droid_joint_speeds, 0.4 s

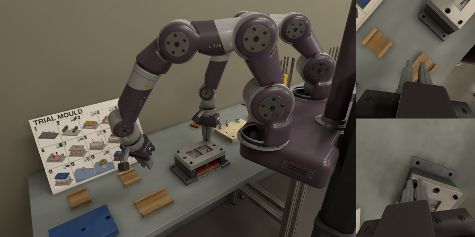R joints -30 35 38 88 1 19 103, 387 0 94, 0 0 -100, -96 -28 0, 9. L joints 37 18 62 69 33 45 -136, 393 335 148, 12 -39 -91, -96 -30 0, 14. Torso joints 857. Base. Camera -158 729 644, 63 -64 -44, -73 -68 -5

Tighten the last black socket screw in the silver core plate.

[0.00, 0.01, -0.01, -0.01, 0.00, 0.01, -0.01, 0.75, 0.00, 0.00, 0.00, 0.00, 0.00, 0.00, 0.00, 0.85, 0.000, 0.000, 0.000, 0.000]
